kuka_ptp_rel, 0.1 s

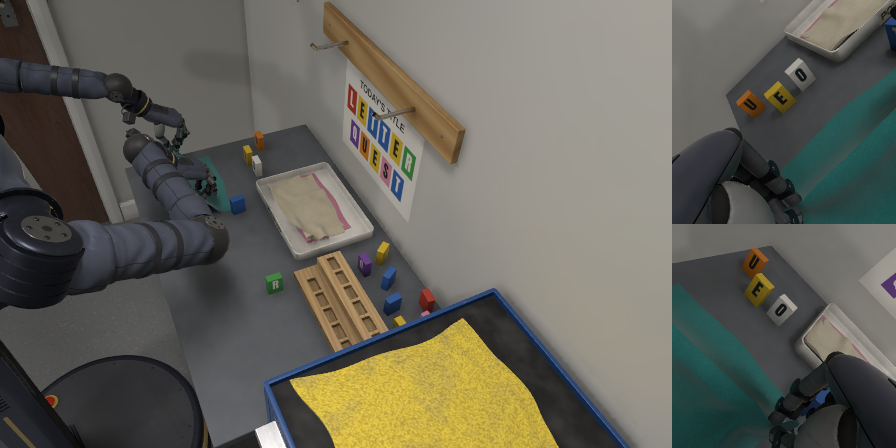R joints 54 -7 -86 85 16 -94 88, 461 158 74, 1 0 -100, 100 -2 1, 6, tips 14 42 122, 20 55 126, 4 70 124, -12 59 122, -28 81 109. L joints 30 71 -49 103 64 -39 8, 509 357 75, 1 0 -100, -92 38 -1, 0, tips 16 -36 123, 20 -49 125, 4 -47 124, -12 -47 122, -27 -88 110. Torso joints 685. Base. Camera 74 -828 1011, 46 52 -72, 77 -63 4

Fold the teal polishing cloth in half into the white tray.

R: PTP_REL {A1 2.23, A2 0.16, A3 -0.86, A4 0.70, A5 2.41, A6 -0.33, A7 1.16}
R: GRIP(0.0)
R: SET_thumb({thumb_x 0.0, thumb_y 1.1, thumb_z 0.1})
L: PTP_REL {A1 0.70, A2 0.45, A3 0.37, A4 0.74, A5 0.57, A6 -1.05, A7 0.18}
